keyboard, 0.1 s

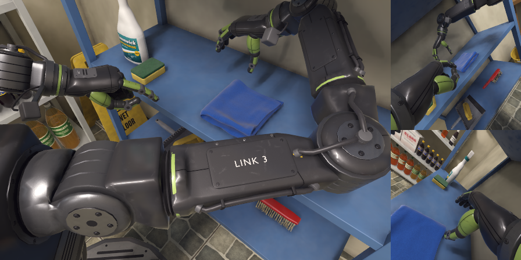R 86 367 579, -18 96 21, -74 -27 62, 86, tips 15 -3 124, 21 98 125, 4 98 125, -13 98 121, -28 94 107. L -164 382 411, 35 93 13, -86 37 -34, 0, tips 33 -78 94, 29 -110 121, 5 -40 64, -10 -38 58, -22 -37 55. Camera 938, -4 74 67, 100 5 0

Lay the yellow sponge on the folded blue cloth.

R> a15 r3 w3 k1 x1 L> a22 r10 q1 j1
